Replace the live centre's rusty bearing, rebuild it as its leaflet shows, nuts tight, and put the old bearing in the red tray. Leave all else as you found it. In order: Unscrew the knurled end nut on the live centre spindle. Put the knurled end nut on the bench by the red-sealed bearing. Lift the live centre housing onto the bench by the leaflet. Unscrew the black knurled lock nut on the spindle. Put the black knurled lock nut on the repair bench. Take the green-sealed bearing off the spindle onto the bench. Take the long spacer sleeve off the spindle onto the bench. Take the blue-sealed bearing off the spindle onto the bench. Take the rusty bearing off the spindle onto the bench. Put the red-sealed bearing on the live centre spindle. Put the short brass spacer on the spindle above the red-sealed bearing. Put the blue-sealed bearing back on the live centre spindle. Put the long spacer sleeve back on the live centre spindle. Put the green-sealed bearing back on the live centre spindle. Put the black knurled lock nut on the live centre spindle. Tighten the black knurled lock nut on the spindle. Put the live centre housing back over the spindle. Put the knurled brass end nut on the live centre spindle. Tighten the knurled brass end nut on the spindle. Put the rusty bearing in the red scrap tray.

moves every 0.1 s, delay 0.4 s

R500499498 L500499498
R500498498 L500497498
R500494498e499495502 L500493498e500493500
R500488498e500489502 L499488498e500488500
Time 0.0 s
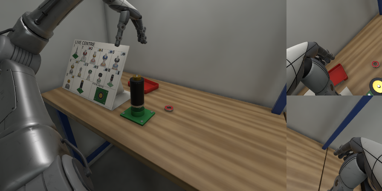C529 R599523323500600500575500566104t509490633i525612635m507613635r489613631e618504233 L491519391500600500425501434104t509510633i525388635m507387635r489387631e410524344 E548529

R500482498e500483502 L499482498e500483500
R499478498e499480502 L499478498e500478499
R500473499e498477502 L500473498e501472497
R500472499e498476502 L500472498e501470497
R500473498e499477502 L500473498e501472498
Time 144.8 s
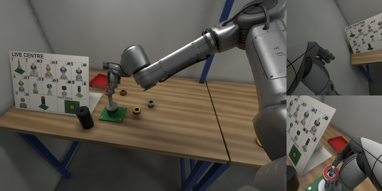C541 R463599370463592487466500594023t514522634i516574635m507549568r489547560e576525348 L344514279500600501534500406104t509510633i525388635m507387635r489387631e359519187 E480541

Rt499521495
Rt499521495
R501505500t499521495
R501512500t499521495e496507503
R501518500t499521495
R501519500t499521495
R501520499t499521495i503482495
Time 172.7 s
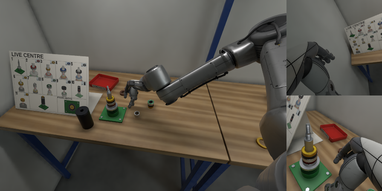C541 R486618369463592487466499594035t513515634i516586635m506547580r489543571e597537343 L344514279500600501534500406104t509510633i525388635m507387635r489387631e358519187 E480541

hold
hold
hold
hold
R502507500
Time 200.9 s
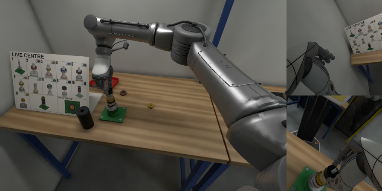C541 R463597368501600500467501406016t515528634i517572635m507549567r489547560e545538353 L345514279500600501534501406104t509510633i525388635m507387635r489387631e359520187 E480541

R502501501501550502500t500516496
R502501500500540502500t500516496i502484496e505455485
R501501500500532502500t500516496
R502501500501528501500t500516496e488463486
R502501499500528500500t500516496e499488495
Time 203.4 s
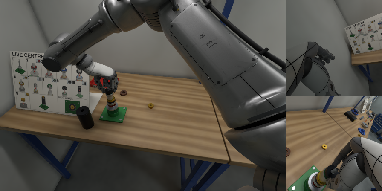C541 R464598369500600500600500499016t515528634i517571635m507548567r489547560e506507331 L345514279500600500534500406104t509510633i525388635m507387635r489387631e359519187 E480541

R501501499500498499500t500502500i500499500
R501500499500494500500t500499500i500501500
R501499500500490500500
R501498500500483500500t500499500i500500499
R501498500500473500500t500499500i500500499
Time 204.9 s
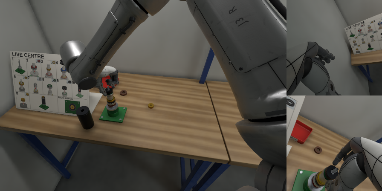C541 R463597370501600501531499595025t514522634i517580635m507547578r489543569e528492332 L345514279500600501534500406104t509510633i525388635m507387635r489387631e359519187 E480541

R503500501499442502500e540511507
R502500500499443502500e509491494
R501498500499447502500
R500496501500456502500e466479486
R500496502500464502500e475496496
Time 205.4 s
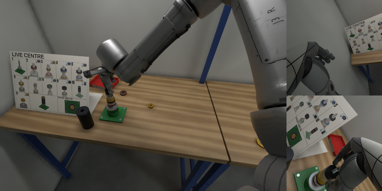C541 R462597369502600500434501576025t514522634i517580635m507547580r489543571e555498339 L345514279500600501534500406104t509510633i525388635m507387635r489387631e359520187 E480541

R502498501499467501500e487511506
R505501501499461500500e492525516
R503500501499451500500e492539523
R502500501499445499500e489553528
R502501501499443499500e482561527
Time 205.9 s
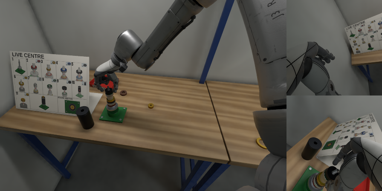C541 R462597369499600501400499504025t514522634i517580635m507547580r489543571e547492336 L344515279500600501534501406104t509510633i525388635m507387635r489387631e359519187 E480541

R502501501499443499500e473563522
R502501501499443499500
R502500501499443498500
R500499499500444498500
R500498498500459499500
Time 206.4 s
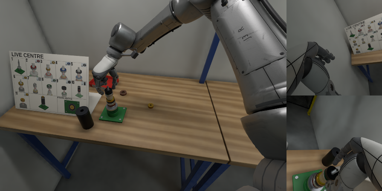C541 R462597368499600501436500423025t514522634i517580635m507547580r489544571e541516347 L344514279500600501534500406104t509510633i525388635m507387635r489387631e359519187 E480541

R500499498500481499500
hold
R503500500500500499500
hold
Ri499501500
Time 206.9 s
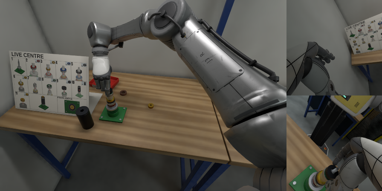C541 R463597368499600500517500401025t514522634i517580635m507547580r489544571e522526345 L345514278500600501534500406104t509510633i525388635m507387635r489387631e359519187 E480541

R500499498t500504500i499498500
Rt501507500i499494500
Rt502510500i500491500
Rt500504500i500490500
Rt500502499i501500500
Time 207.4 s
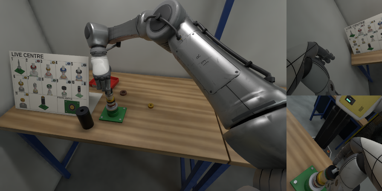C541 R463597368500600500518499402025t514522634i516580635m507547580r489544571e521527345 L345514278500600500534500406104t509510633i525388635m507387635r489387631e359519187 E480541

Rt500508497i501495498m500500498r500500497
Rt501515496i502489496m500500496
Rt501516496i502487496r500500497
R502499499500506500500t501516496i502487497m500500497r500500497
R502498499500513500500t501516496m500500497r500500497
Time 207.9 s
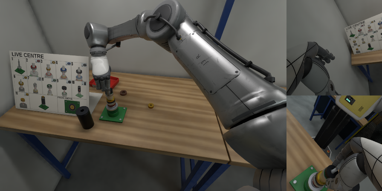C541 R463597368500600500518500402017t515527634i517574635m507547580r489544571e521527345 L345514278500600501534500406104t509510633i525388635m507387635r489387631e359519187 E480541

R503498499500523500500t501516496i501487497m500500497r500500497
R503499499500533501500t501516496m500500497r500501497
R503499499500543501500t501516496m500500497r500501497
R503499499500552501500t502516496m500500497r500501497
R503499499500557501500t502516496m500500497e552477501
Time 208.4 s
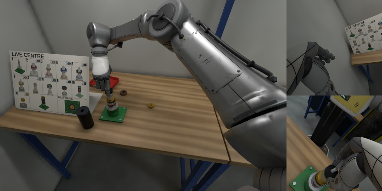C541 R463597368501600500501500400015t515528634i517573635m507547574r489544565e525526346 L345514278500600501534500406104t509510633i525388635m507387635r489387631e359519187 E480541

R503498499500558501500t502516496m500501497r500501498
R502498499500558501500t502516496
R502498499501558502500t501515496i502486496m500501499r499501499
R502498498501559502500t501515496
R501498498501558501500t502515496
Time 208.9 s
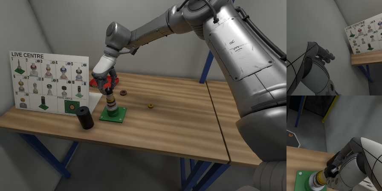C541 R463597368501600500417501445015t515529634i516573635m507548568r489545561e548515347 L345514278500600501534500406104t509510633i525388635m507387635r489387631e359519187 E480541

R501499498500553501500t502515496r500501500
R500498498501545501500t502516496
R500497498501541501500t502516496e464468475
R500498499501544500500t502516496i502487497e460474476
R502499500501552499500t502518495e455480476
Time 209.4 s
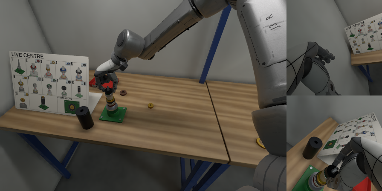C541 R462597369500600499405500531016t515529634i517573635m507548568r488546560e552495338 L344514278500600500534500406104t509510633i525388635m507387635r489387631e358519187 E480541

R502498500502557498500t502517496e455490482
R502499500502558498500t502517496e463505494
R502499499501558498500t502517496e470519507
R502499499501558498500t502517496e465522506
R502499499500558498500t502517496
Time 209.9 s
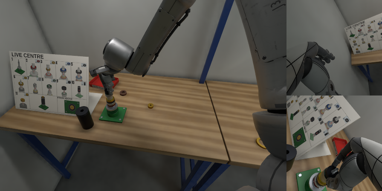C541 R462597370498600499461500592016t515528634i517572635m507548568r489547560e534483327 L344514279500600500534500406104t509510633i525388635m507387635r489387631e359519187 E480541

R501499498500559498500
R500499498501559499500t503518495i501489497
R500499498501558499500e458528496
R501500499500558499500
R501499500499557499500e467534499
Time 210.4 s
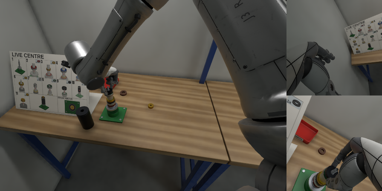C541 R463598370499600500559501581016t515528634i517571635m507548568r489547560e517492328 L345515279500600500534500406104t509510633i525388635m507387635r489387631e359519187 E480541

R501499499499541499500t502515496i501487496
R501499499500519499500
hold
R502499499500501500500t502511497i502489497
Rt501506499i501495499
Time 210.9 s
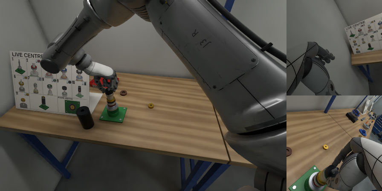C541 R463597369500600500600500500015t515530634i516573635m507548568r489547560e503504326 L345514279500600500534500406104t509510633i525388635m507387635r489387631e359519187 E480541

R501499499500499500500t500503500i500498500
R502499499500497500500t500501500i499500500
R502499499500493500500t500500499
R502499499500488500500i500500499
R502499499500479500500t500499500i500501500
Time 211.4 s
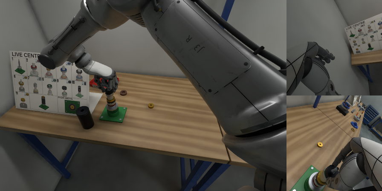C541 R463597369501600500600499496017t515528634i516574635m507548568r489547560e502505327 L345514279500600501534500406104t509510633i525388635m507387635r489387631e359519187 E480541

R502499499500469500500t500499500i500502500e507484495
R502499499500458501500t499497500i500504500
R502499499500449501500i500502500
R502499500500444501500t499497500m500499504r500498503e529474499
R502499500500442500500i500501500m500499506r500499505
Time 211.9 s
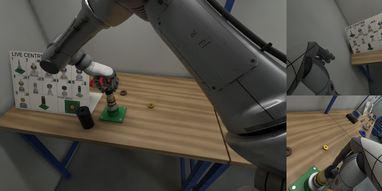C541 R463597369501600500597499526020t515526634i516575635m507548568r489547560e505501325 L345514279500600500534500406104t509510633i525388635m507387635r489387631e359519187 E480541

R501499499500441501500m500500506r500499506e550490517
R501500497500442501500i501501501m500500507r500499506e567507532
R502500498499442502500m500500506r501499505
R503500500499442502500t500499500r501498504
R502499499499442502500m500500502e567525524
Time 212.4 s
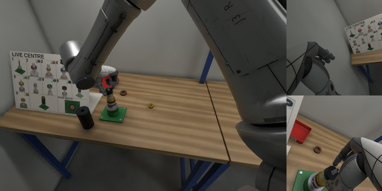C541 R463597370502600500533499594024t514523634i516579635m507547573r489546565e521489327 L345514279500600501534501406104t509510633i525388635m507387635r489387631e359519187 E480541

R502499498499442502500
R503499500499445502500
R502500501499449502500
R501499500499454502500
R500497500500463502500e462475483
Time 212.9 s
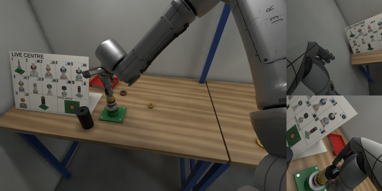C541 R462598369502600500437501577025t514522634i517579636m507547580r490543571e553498339 L344514279500600501534501406104t509510633i525388635m507387635r489387631e359519187 E480541

R500495501500470502500e473490492
R503499500499473500500e487507504
R505501501499471500500e492515510
R504500501499461500500e489524515
R501500500499450500500e488539522
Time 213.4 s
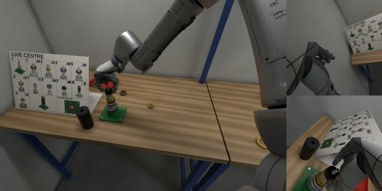C541 R462597369499600501401499513025t514522634i517579636m507547580r490543571e547491335 L344515279500600501534501406104t509510633i525388635m507387635r489387631e359520187 E480541

R501500500499444499500e486553526
R502501501499443499500e482562526
R503501501499443499500e471561520
R504501501499443499500
R503500500499443499500
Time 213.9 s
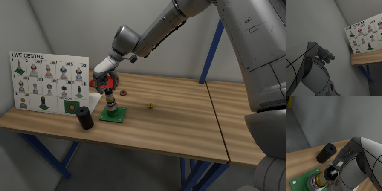C541 R462597368499600501419500441025t514522634i517579636m507547580r490543571e543505343 L344514279500600501534501406104t509510633i525388635m507387635r489387631e359520187 E480541

R500499498499446498500
R500499498500465498500
hold
R503499500500497499500
R503499499
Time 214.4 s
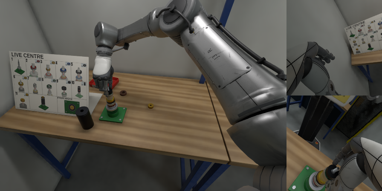C541 R463598368499600499506500400025t514522634i517579636m507547580r490543571e524525346 L345514278500600501534500406104t509510633i525388635m507387635r489387631e359520187 E480541

hold
Rt500501501i499498500
Rt501504501i500494500
Rt501508500
Rt501506500i500494500
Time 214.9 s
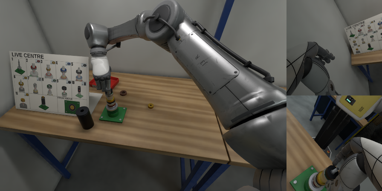C541 R463598368500600499518499402025t514522634i517579636m507547580r490543571e520527345 L345514278500600500534500406104t509510633i525388635m507387635r489387631e359520187 E480541

Rt501505500i500494500
Rt500505499i500494499
Rt501510497i502489497m500500497r500500497
Rt501516496i502484495
R502499500500502500500t501516496m500500496r500500497
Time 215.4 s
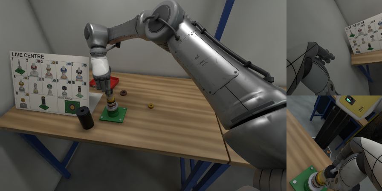C541 R463598368501600499518499402017t515527635i516573636m507547580r490543571e520527345 L345514278500600501534500406104t509510633i525388635m507387635r489387631e359520187 E480541

R502499500500508500500t501518496i502482495m500500497r500500497
R502499500501516500500t501518495m500500497r500500497
R503499500501527500500t501518495m500500497r500500497
R502499500500536501500t501518495m500500497r500500497e536499510
R503500500500546501500t501517495m500500497r500501497
R503499499500554501500t501517495m500500497
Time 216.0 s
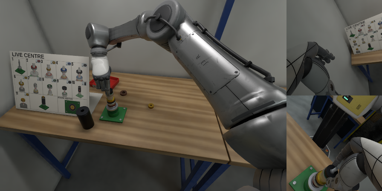C541 R463598368501600500508499400015t515528634i516572636m507547574r490543566e523526346 L345514279500600501534500406104t509510633i525388635m507387635r489387631e359520187 E480541

R502499499500558501500t500517495m500500497r500501498
R502499498500558501500t500517495m500501497r499501498e548473495
R502499498500558501500t500517495r499501499
R502499498501558501500t500518495r500502499
R502499497501558501500t500518495r500502499
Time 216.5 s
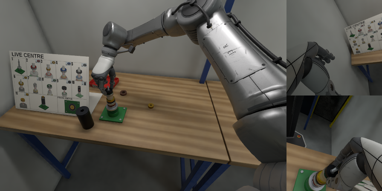C541 R462598369501600500432501427015t515529634i516572636m507547570r490544562e546519349 L345514278500600500534500406104t509510633i525388635m507387635r489387631e359519187 E480541

R501499497501556501500t500518496
R501499497501548501500t500518496
R500498496501539501500t500518495
R500498497501534501500t500519495e469473478
R500498497501537500500t500519495e468479480
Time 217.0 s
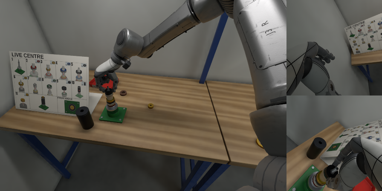C541 R462598369501600499402501519016t515528634i516571636m507548568r489547560e554499340 L344514278500600500534500406104t509510633i525388635m507387635r489387631e358520187 E480541

R501499498501546499500t501520495i503485495e462483480
R500499497501554499500t500520495e459490484
R500499497501558499500t500520495e463503493
R500499497501558499500t500520495e469517505
R500499497501558498500t500520495e464520504
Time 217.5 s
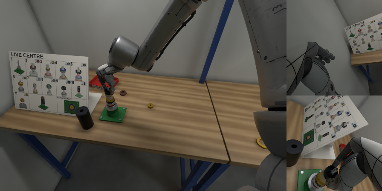C541 R462598369499600499438500579017t515526634i516570635m507548568r489547560e539485329 L344514278500600500534500406104t509510633i525388635m507387635r489387631e358520186 E480541

R500499498500558498500t500520495i502484495
R499499498500558499500t500519495
R499499498501558499500t500519495e452521491
R499499499501558499500t500519495
R500499499500558499500t500520494
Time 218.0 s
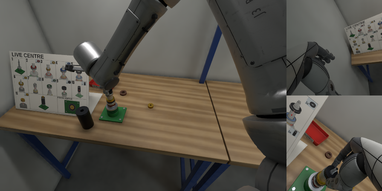C541 R463598370499600500544501590016t515527634i516571635m507548568r489547560e523490329 L344514279500600500534500406104t509510633i525388635m507387635r489387631e359519187 E480541

R500500500500558499500t500519495e465533499
R500500500500548499500t500518495i503483495
R499499500500526499500t500519495
Rt500518495
R501499501500501500500t499518495i503482495
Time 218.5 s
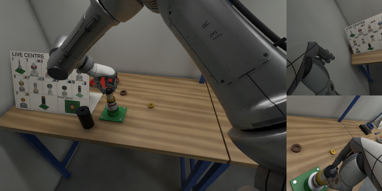C541 R464598369500600500598500518016t515527634i516571635m507548568r489547560e505502327 L345514279500600500534500406104t509510633i525388635m507387635r489387631e359519187 E480541

Rt499517496
R501499499t499518495
Rt499518495
Rt499517495
Rt499517495
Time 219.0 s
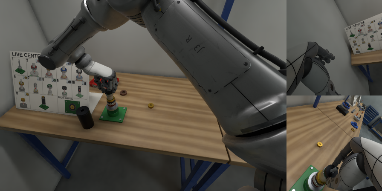C541 R463598369501600500600499496016t515528634i516572635m507548568r489547560e502506327 L345514279500600501534501406104t509510633i525388635m507387635r489387631e359519187 E480541

R502499499t499517495
Rt499517496
Rt499518495
Rt499518495
Rt499514497i502487497
R501499501500498500500t500505499i501495499
R501499502500496500500t500499500i500501500
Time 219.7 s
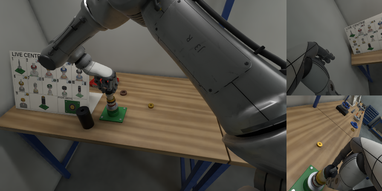C541 R464598368501600500600499496016t515528634i517571635m507548568r489547560e502505327 L345514279500600501534500406104t509510633i525388635m507387635r489387631e359519187 E480541

R502500501500492500500
R502500501500486500500t500499500
R501499500500476501500i500500499
R501499499500466501500t499498500i500502500
R502499499500454500500t499495500i500506500m500499504r500499503e516476495
R502498499501447500500t499496500i500506500m500499506r500497506
R502498499500443501500i500503500m500500506r500497507
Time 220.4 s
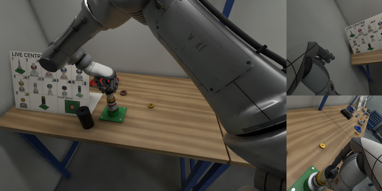C541 R464598369501600500599499511019t514526634i517574636m507548568r489547560e504503326 L345514279500600500534500406104t509510633i525388635m507387635r489387631e359519187 E480541

R502500499500443501500m499500507r500498507
R502500499500442501500m499500506e554495520
R502500498499442501500m500500505r500500503e566509530
R502499499499442501500m500500502r500500502e572518532
R502499500499443502500m500500501
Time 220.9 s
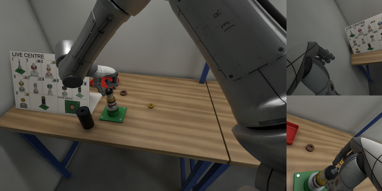C541 R463598370501600500555499583026t514522634i517580635m507548574r489544567e518490327 L345514279500600501534501406104t509510633i525388635m507387635r489387631e359519187 E480541

R502500499499443502500
R503500499499443502500e551520514
R503500500499446502500
R502500501499449502500
R500499501499457502500
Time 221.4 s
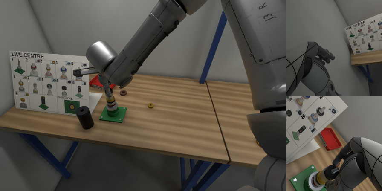C541 R462598369502600500457500590026t514522634i517580635m507547580r489543571e549496338 L345514279500600501534500406104t509510633i525388635m507387635r489387631e359519187 E480541

R499496502500466502500e462477484
R500496502500473502500e476494495
R504499501499474500500e490509505
R505501501499471500500e492517510
R503500501499459500500e489527516
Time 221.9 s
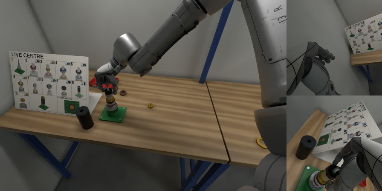C541 R462598368500600500403500525026t514522634i517579635m507547580r489543571e548491335 L344514279500600500534500406104t509510633i525388635m507387635r489387631e358519187 E480541

R501500500499449500500e487541523
R501501500499444499500e486555527
R501501500499443499500e479562525
R503501501499443499500e467560518
R503500501499443499500e455551508
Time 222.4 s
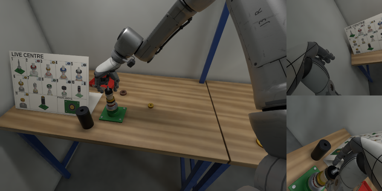C541 R462597368499600501406499465026t514522634i517579635m507547580r489543571e543500341 L345514279500600501534501406104t509510633i525388635m507387635r489387631e358519187 E480541

R502500500500443499500e447542500
R500499499500450498500
R500499499500470498500
hold
R502499499500498499500
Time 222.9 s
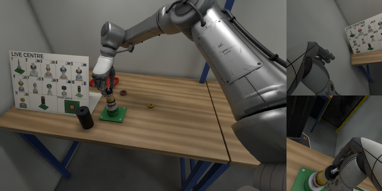C541 R463598368499600500481500402026t514522634i517579635m507547580r489543571e529525347 L345514278500600500534500406104t509510633i525388635m507387635r489387631e359520186 E480541

R502500499
hold
Rt501503500i500498500
Rt501506500i500494500
Rt502509500i500491500
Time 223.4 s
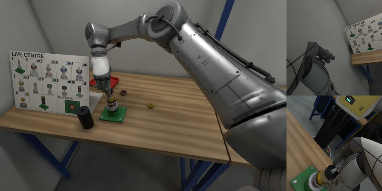C541 R463597368500600499518499402026t514522634i517579635m507547580r489543571e521528346 L345514278500600501534500406104t509510633i525388635m507387635r489387631e359519187 E480541

Rt502511500i500489500
Rt500505499i500495499
Rt502519494i503481494m500500498r500501497
Rt503533487i505468486m500500496r500500497
Rt504537484i506464483r500500497
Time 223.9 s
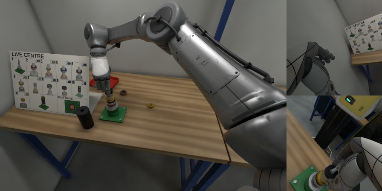C541 R463598368501600500518499402017t515527635i517574636m507547580r489543571e521528345 L345514278500600501534500406104t509510633i525388635m507387635r489387631e359519187 E480541

R503499499500503500500t504538484i503463483m500500497r500500497
R504499499500510500500t505538484m500500497r500500497
R503499499500518501500t505538484m500500497r500500497
R502499499500528501500t505538484m500500497r500501497
R502499499500537500500t505538484m500500497r500501497
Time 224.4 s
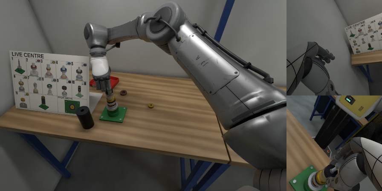C541 R463598368501600499517499401014t515529634i518571635m507547576r489544567e522528346 L345514278500600501534500406104t509510633i525388635m507387635r489387631e359519187 E480541

R502499499500545500500t505538484m500500497r500501497
R502499499500550501500t505538484m500500497e547481503
R502499499500552501500t505538484m500501497r500501498
R502499499500553501500t505538484
R502499499500553502500t505538484m500501499r500501499
